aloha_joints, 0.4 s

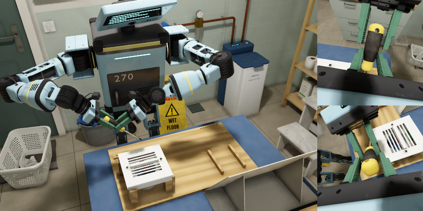R joints 95 64 -79 122 -66 57 -34, 391 -152 255, 5 70 -71, 100 -7 1, 44. L joints 108 22 -106 114 -120 17 25, 392 -126 235, 14 -87 -48, -99 -9 -12, 30. Torso joints 502. Base. Camera 1322 -148 988, -79 17 -59, 24 97 -3
[1.888, 0.389, -1.850, 1.984, -2.088, 0.288, 0.444, 0.27, 1.655, 1.118, -1.373, 2.124, -1.160, 1.001, -0.599, 0.40, 0.502, 0.000, 0.000, 0.000]

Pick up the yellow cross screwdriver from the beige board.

[1.888, 0.389, -1.849, 1.984, -2.089, 0.289, 0.444, 0.00, 1.653, 1.115, -1.374, 2.124, -1.163, 0.999, -0.596, 0.04, 0.502, 0.000, 0.000, 0.000]
